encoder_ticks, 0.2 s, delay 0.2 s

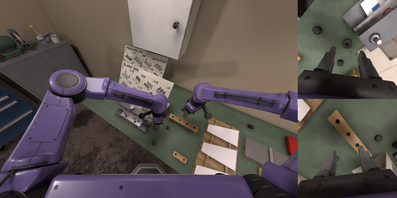R joints 123 59 46 120 -60 -81 49, 433 -249 129, 0 0 -100, -47 88 0, 53. L joints 105 7 63 100 -58 -75 26, 398 -45 89, 0 0 -100, 99 13 0, 55. Torso joints 787. Base. Head 0 52. Camera 126 0 676, 62 0 -79, 0 -100 0
3444,2719,2568,3415,1366,1126,2604,53,3242,2124,2764,3190,1392,1198,2339,55,787,0,0,2048,2049,2639

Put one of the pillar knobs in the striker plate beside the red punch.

3483,2958,2513,3394,1311,1025,2332,54,3202,2107,2739,3170,1340,1236,2338,55,787,0,0,2048,2049,2639
